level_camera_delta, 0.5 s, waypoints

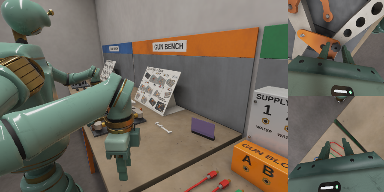R -68 306 341, 0 100 0, 9 0 100, 39. L -323 352 993, 0 100 1, -79 0 -61, 39. Base. Camera 1287, -2 30 95, 100 6 0

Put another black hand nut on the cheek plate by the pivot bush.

R500500500500499500500 L515460468499472500519 B500500500
